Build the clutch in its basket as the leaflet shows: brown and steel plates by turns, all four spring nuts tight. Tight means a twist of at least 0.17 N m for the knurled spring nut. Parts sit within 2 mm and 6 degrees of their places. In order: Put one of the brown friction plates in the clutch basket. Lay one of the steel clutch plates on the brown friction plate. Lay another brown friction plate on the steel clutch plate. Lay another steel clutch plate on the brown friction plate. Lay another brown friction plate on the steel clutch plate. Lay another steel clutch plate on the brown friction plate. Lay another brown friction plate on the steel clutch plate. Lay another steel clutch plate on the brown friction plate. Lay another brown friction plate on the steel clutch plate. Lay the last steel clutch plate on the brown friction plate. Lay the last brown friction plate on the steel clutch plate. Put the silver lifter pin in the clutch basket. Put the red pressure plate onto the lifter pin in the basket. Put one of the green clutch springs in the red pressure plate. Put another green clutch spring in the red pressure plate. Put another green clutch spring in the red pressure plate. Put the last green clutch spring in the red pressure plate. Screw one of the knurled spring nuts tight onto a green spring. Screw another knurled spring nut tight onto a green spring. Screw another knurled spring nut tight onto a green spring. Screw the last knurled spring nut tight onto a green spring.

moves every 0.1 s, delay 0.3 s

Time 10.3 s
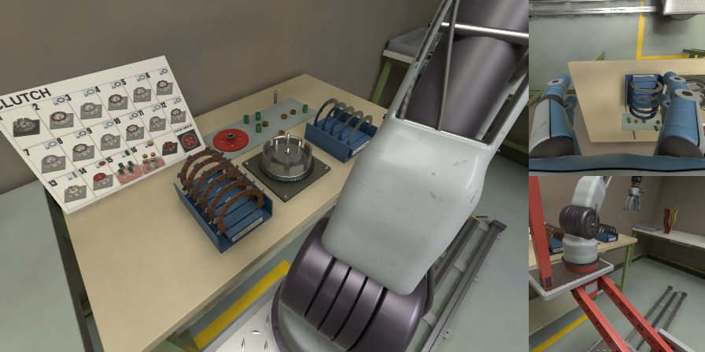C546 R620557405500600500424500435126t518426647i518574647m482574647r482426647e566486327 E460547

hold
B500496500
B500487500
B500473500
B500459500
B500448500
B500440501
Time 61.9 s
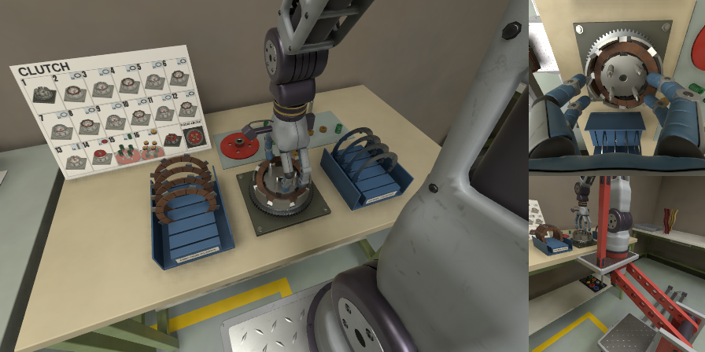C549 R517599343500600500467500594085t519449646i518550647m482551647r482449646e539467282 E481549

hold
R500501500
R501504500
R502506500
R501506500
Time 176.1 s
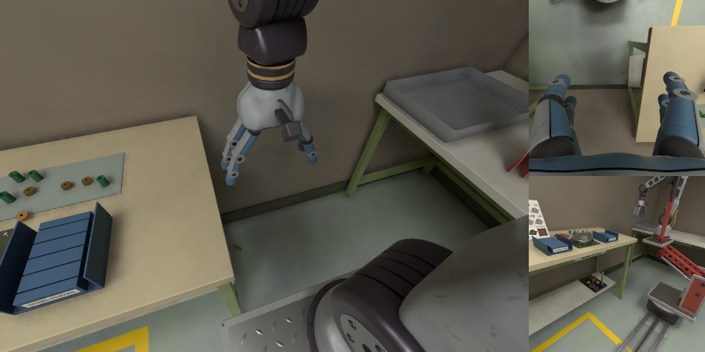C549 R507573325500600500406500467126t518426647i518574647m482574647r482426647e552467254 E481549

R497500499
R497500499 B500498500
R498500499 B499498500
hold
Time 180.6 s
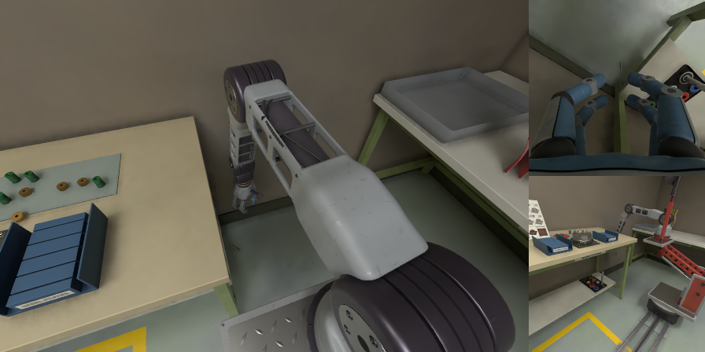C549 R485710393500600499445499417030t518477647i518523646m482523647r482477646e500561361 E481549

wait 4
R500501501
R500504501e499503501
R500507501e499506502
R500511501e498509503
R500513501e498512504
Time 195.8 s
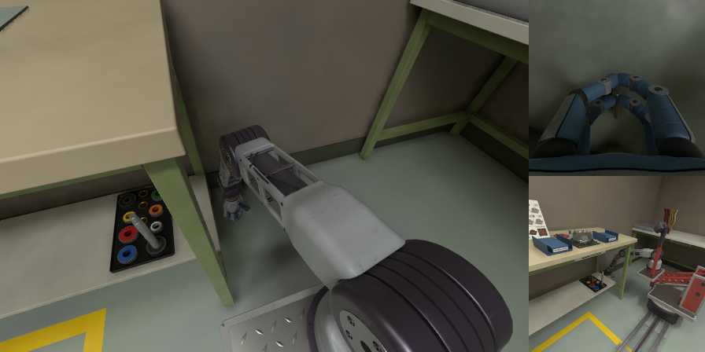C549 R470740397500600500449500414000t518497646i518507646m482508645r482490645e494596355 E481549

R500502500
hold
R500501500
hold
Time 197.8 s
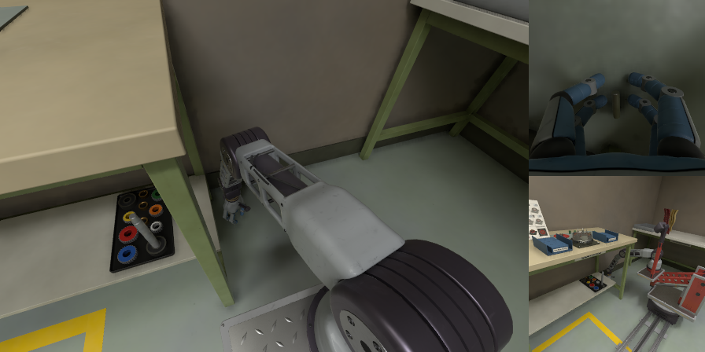C549 R470741398500600500449500414032t518476647i518524647m482524647r482476646e494598355 E481549

R488501508500499501500
R488502509
R491503506
R494503504
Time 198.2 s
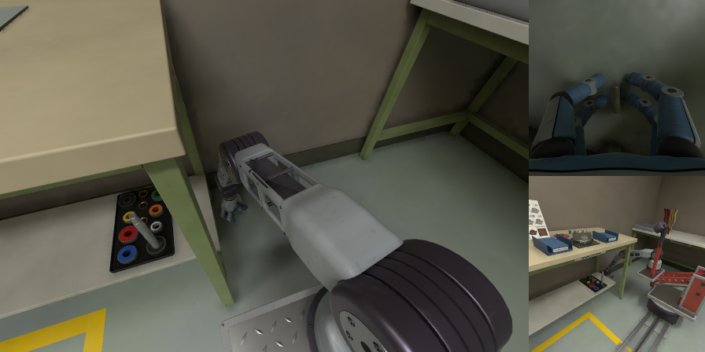C549 R467741400500600500449500414032t518476647i518524647m482524647r482476646e494600354 E481549

R497503501
hold
R500501500
hold
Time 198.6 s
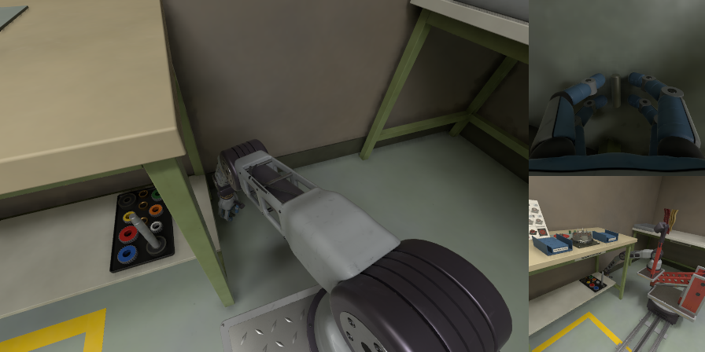C549 R463743402499600500450500413032t518476647i518524647m482524647r482476646e493605352 E481549

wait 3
R500501501t500503500i500497500m500496500r500503500
Rt500505500i500495500m500495500r500505500
hold
Rt500505500i500495500m500494500r500505500
Rt500505500i500495500r500505500
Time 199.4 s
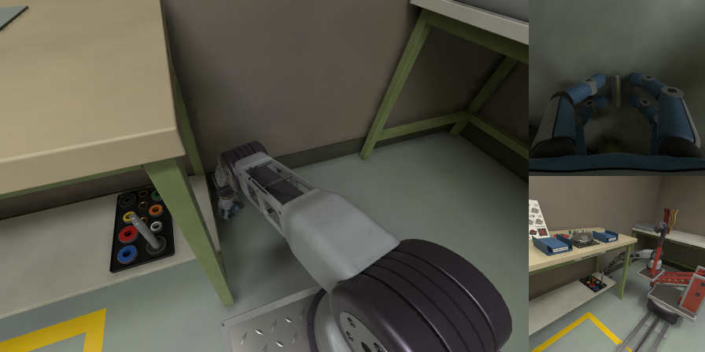C549 R463743402499600500450499413028t518479647i518522647m482524647r482478646e494606352 E481549

Rt500505500i500495500m500493499r500505500
Rt500505500i500495500m500493499r500505500
Rt500505500i500495500m500493499r500505500
Rt500505500i500495500m500494500r500505500
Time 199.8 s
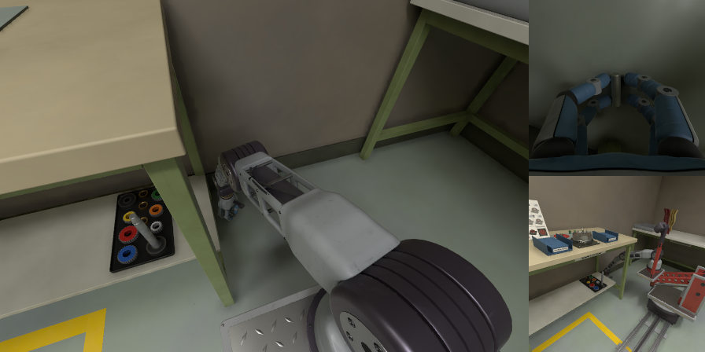C549 R463743402499600500450499413017t518484647i518517647m482523647r482483646e494606352 E481549

R500501499t500501500i500499500m500495500r500505500
R500500499m500495500r500502500
Rt500504498i500495498m500496498r500504498
Rt500510496i500487495m500490496r500512495
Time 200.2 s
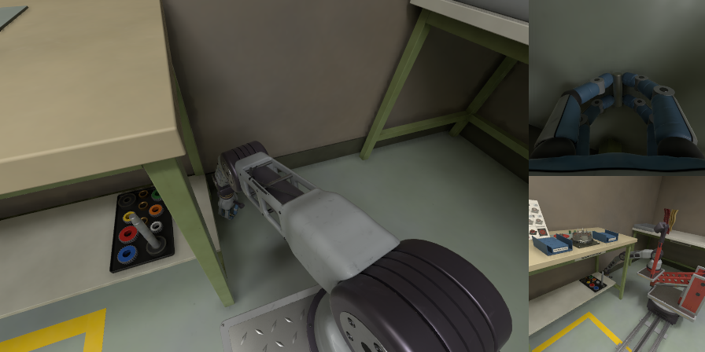C549 R463742402499600500450500413011t518488647i518514647m482515647r482488647e494606352 E481549

R500500500t500515494i500480491m500483492r500519491
Rt500515493i500479490m500481491r500520490
Ri500479490
Rm500481491
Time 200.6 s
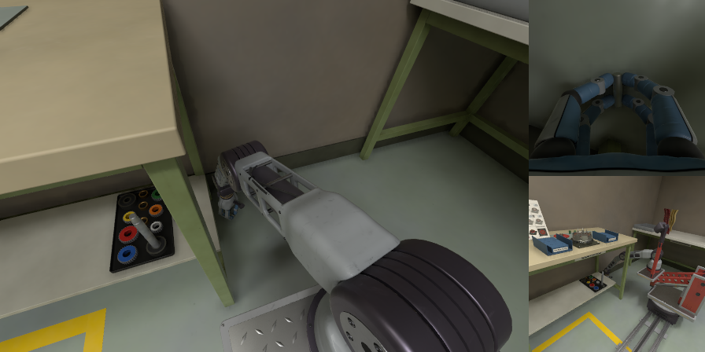C549 R463743402499600500450500413008t518489647i518514647m482514647r482490646e493606352 E481549

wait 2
R500498500
R501495500
R501493500
R502491500
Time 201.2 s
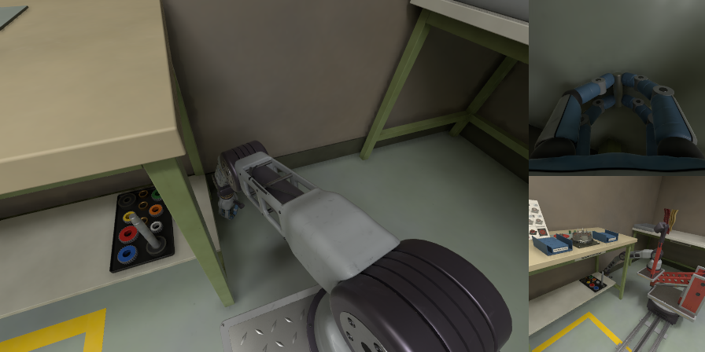C549 R463742402499600500450500413008t518490646i518513647m482514646r482490646e493605352 E481549

R506490499
R511487499
R516486497
R519485495
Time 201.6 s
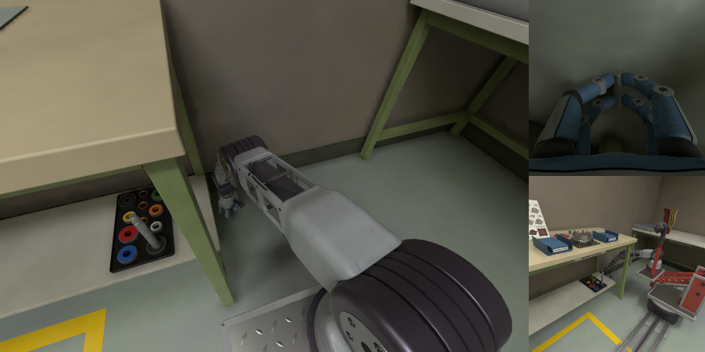C549 R464739402499600500450500413008t518490646i518513647m482514646r482490646e493600353 E481549

R523484494
R524482495
R525480493
R524479492
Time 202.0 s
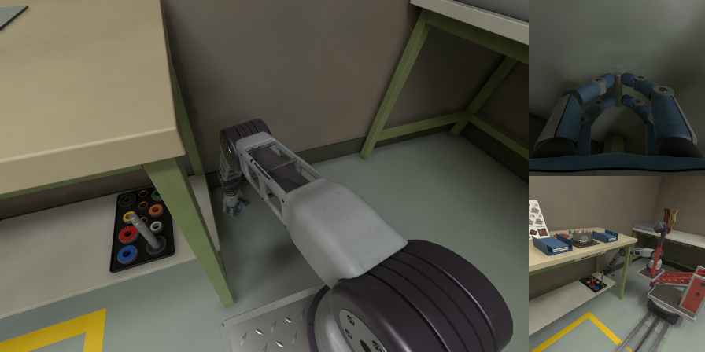C549 R472733400499600500450500413008t518490646i518513647m482514646r482490646e495589357 E481549

R521482493
R516487496
R509493498
hold
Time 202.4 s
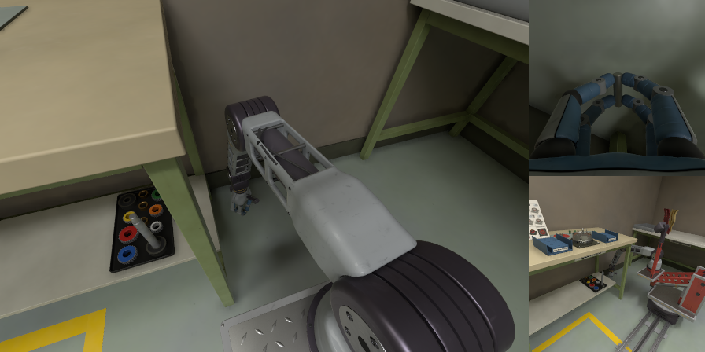C549 R480726398499600500450500413008t518490646i518513647m482514646r482490646e498580360 E481549

R500500500500500499500
hold
hold
hold
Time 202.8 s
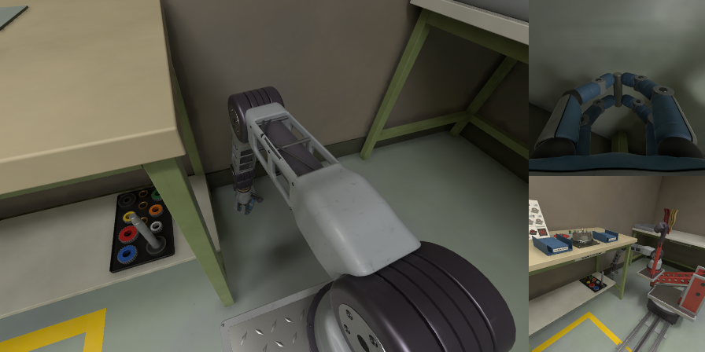C549 R484724397499600500450500413008t518490646i518513647m482514646r482490646e501575362 E481549

R499499500
R499497501e500496501
R499493501e499492503
R500490501e499488504
R500486501e498484505
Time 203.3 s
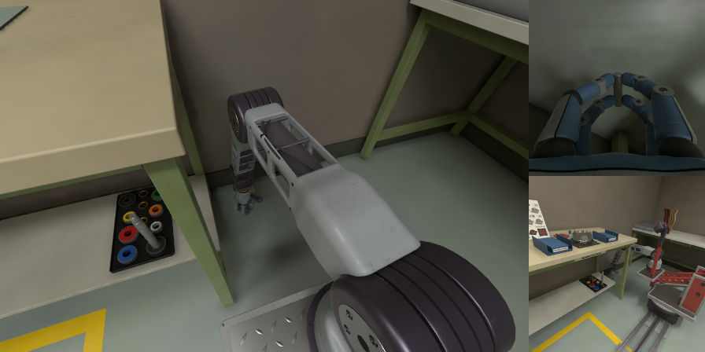C549 R484724397500600500450500413008t518490646i518513647m482514646r482490646e500575361 E481549

R500483500e498480506
R500479501e497476507
R500477500e497474507
R500473500e498470507
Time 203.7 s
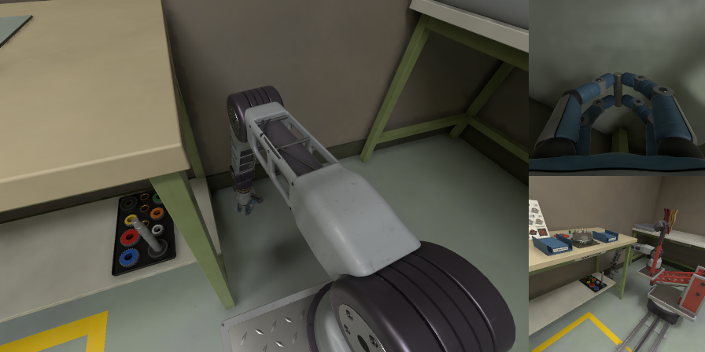C549 R484723396500600500450500413008t518490646i518513647m482514646r482490646e500574361 E481549

R500473500e498470506
R500476500e498474506
R500480500e498477506
R500478499e498476506
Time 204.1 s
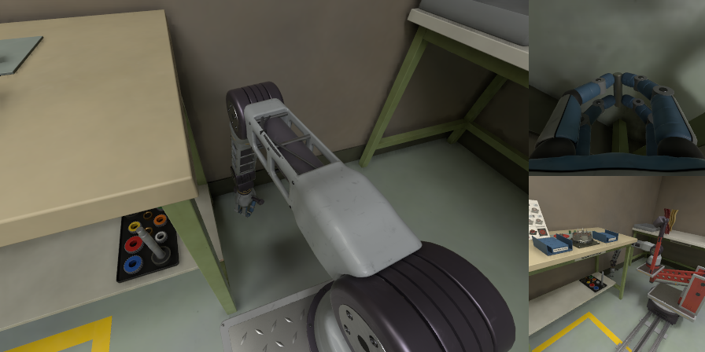C549 R485722393500600500450500413008t518490646i518513647m482514646r482490646e500573361 E481549

R500477499e498475505
R500478500e498476504
R500479500e499477504
R500477500e499476504
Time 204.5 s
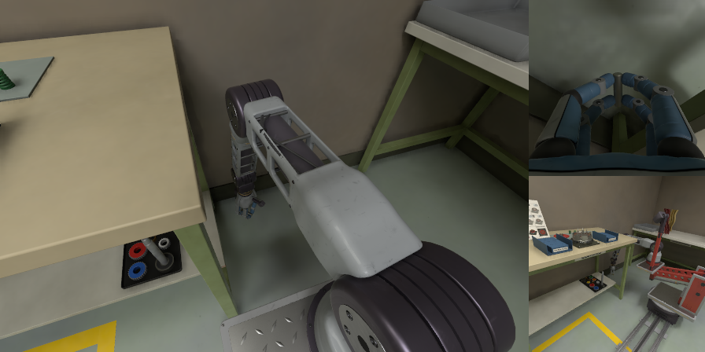C549 R486722391500600500450500413008t518490646i518513647m482514646r482490646e500570361 E481549

R500478499e499476504
R500477500e499476503
R500478500e499477503
R500476500e500475502
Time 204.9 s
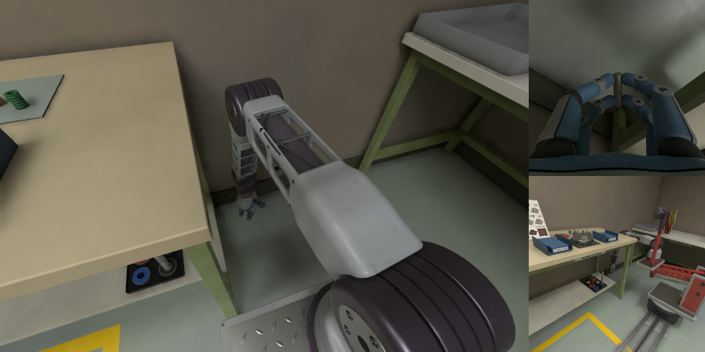C549 R486722389500600500450500413008t518490646i518513647m482514646r482490646e500570361 E481549

R500481499t500513494i500478490r500518491e500480502
R500480499e500479502
R501477500e501477502
R500475500e500475501
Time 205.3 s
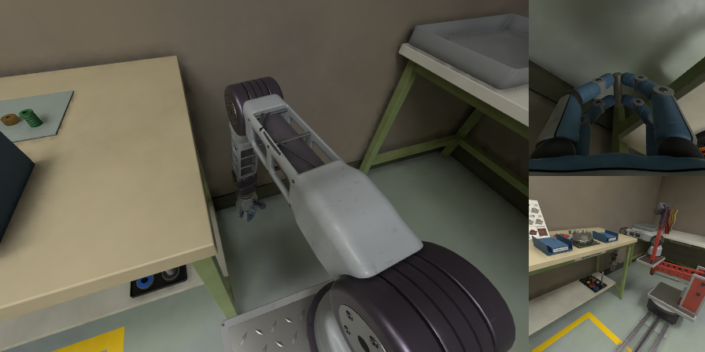C549 R487721388500600500450500413008t518490646i518513647m482514646r482490646e499569361 E481549

R500478499e500477501
R500479499e500479500
R501481500e500480499
R500478500e501478499
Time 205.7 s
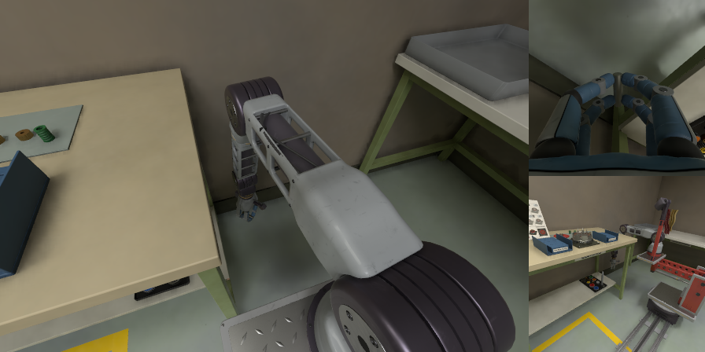C549 R487722388500600500450500413008t518490646i518513647m482514646r482490646e499569361 E481549

R500476500e501477499
R500475500e502476499
R500476499e501477498
R500476499e501477498
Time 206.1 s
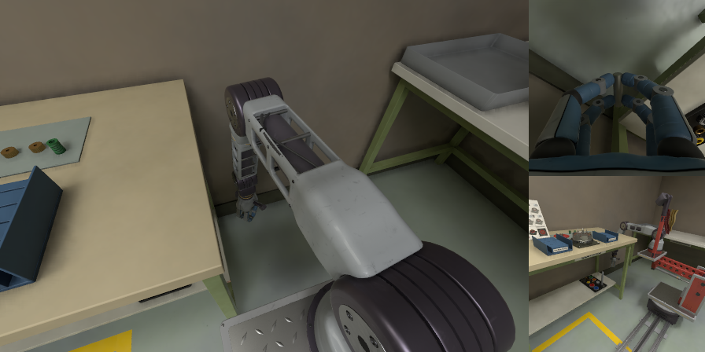C549 R487722388500600500450500413007t518490646i518513647m482514646r482490646e499570361 E481549

R500480500e502481498
R500481500e501481497
R500479500e502480497
R500477500e502478497
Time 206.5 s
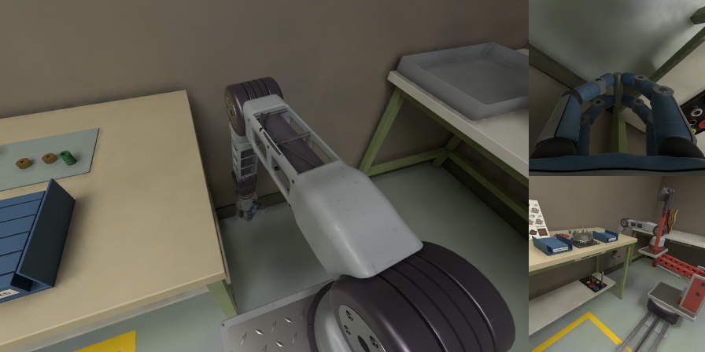C549 R487722388500600500450500413007t518490646i518513647m482514646r482490646e500569361 E481549

R500481500e502482497
R500482500e502483497
R500483500e502484496
R500481500e503483496
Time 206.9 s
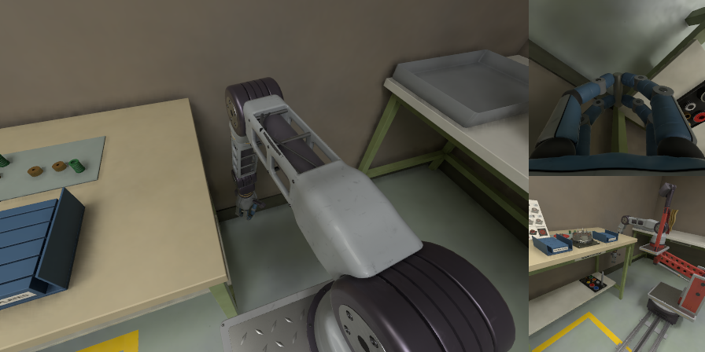C549 R486721390500600500450500413007t518490646i518513647m482514646r482490646e500570361 E481549

R500480499e503481495
R500479500e503481495
R500480500e503482494
R500480500e503483494
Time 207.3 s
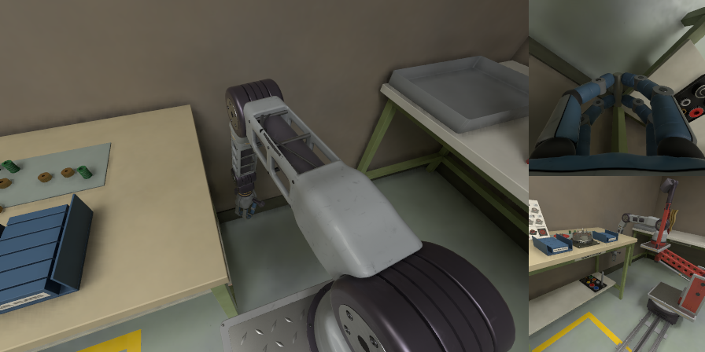C549 R486722391500600500450500413007t518490646i518513647m482514646r482490646e500571361 E481549

R500481500e503484493
R500483501e504486493
R500487501e503490494
R500491501e502493497
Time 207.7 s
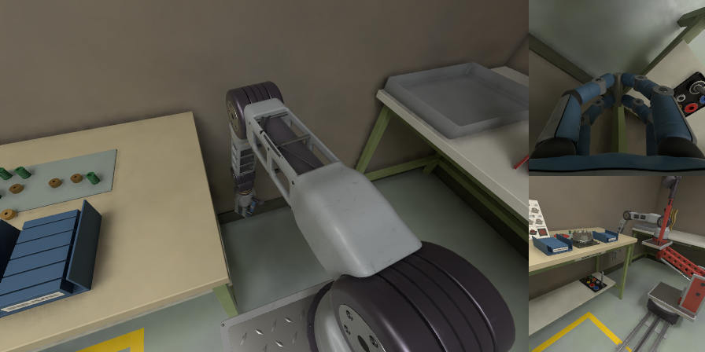C549 R485722394500600500450500413007t518490646i518513647m482514646r482490646e500572361 E481549

R500496500e502496499
hold
hold
hold
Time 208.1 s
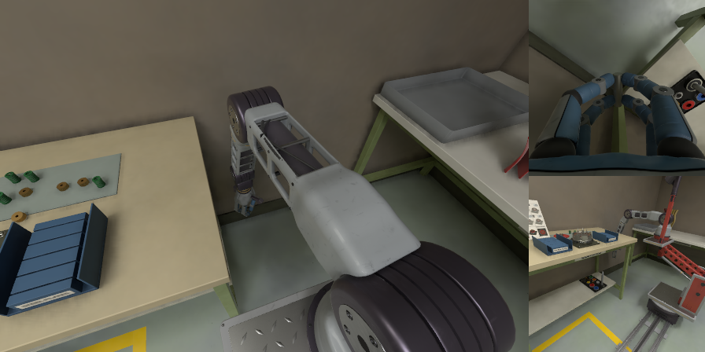C549 R484724396500600500450500413007t518490646i518513647m482514646r482490646e500574361 E481549

R500487498500504500500
R500475496500509500500
R501459495500515500500
R502451494500519500500
R503443494500521500500
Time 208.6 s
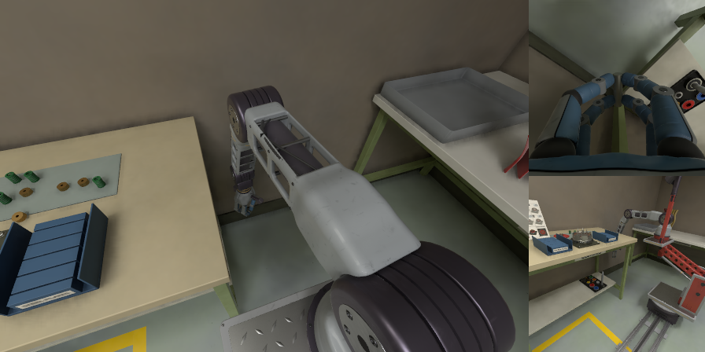C549 R484721396500600500447500415007t518490646i518513647m482514646r482490646e500570361 E481549

R502443494500521500500
R502442493499521500500
R501441493499521500500
R501442493499522500500
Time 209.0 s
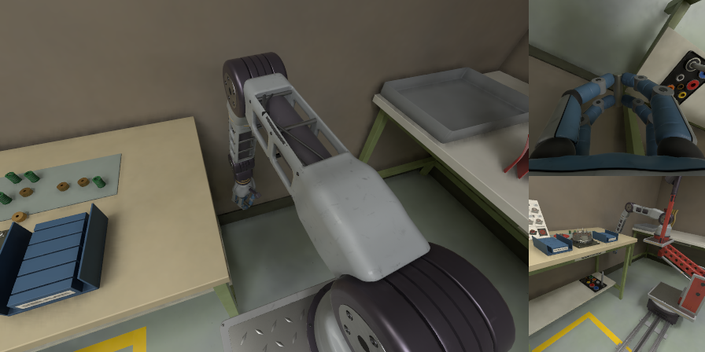C549 R485701393500600501427500432007t518490646i518513647m482514646r482490646e501548359 E481549

R500445493498522500500
R501451492495522500500
R501455491491521501500
R500458490488522502500
